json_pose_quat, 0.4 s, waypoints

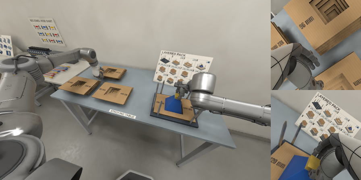R 606 -145 140, 8 7 -99, 99 -8 7, 32, tips 14 26 134, 26 74 135, 7 75 135, -11 46 60. L 760 494 118, 80 -4 -60, 60 -3 80, 38, tips 14 -23 134, 26 -78 136, 7 -78 135, -11 -43 71. Base. Head 14 41. Camera 138 22 552, 72 18 -66, 25 -97 0
{"right": {"position": [0.606, -0.145, 0.140], "rotation": [0.003, 0.734, 0.677, 0.052], "gripper": 0.032, "thumb": [0.014, 0.026, 0.134], "index": [0.026, 0.074, 0.135], "middle": [0.007, 0.075, 0.135], "ring": [-0.011, 0.046, 0.060]}, "left": {"position": [0.760, 0.494, 0.118], "rotation": [0.323, 0.648, 0.617, 0.309], "gripper": 0.038, "thumb": [0.014, -0.023, 0.134], "index": [0.026, -0.078, 0.136], "middle": [0.007, -0.078, 0.135], "ring": [-0.011, -0.043, 0.071]}, "base": [0.000, 0.000, 0.000], "head": [0.250, 0.722]}

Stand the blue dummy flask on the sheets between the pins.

{"right": {"position": [0.605, -0.148, 0.140], "rotation": [0.004, 0.731, 0.681, 0.052], "gripper": 0.018, "thumb": [0.016, 0.054, 0.126], "index": [0.024, 0.060, 0.132], "middle": [0.007, 0.062, 0.132], "ring": [-0.011, 0.045, 0.061]}, "left": {"position": [0.759, 0.494, 0.118], "rotation": [0.323, 0.648, 0.616, 0.311], "index": [0.025, -0.078, 0.135]}, "base": [0.000, -0.001, 0.000], "head": [0.248, 0.722]}
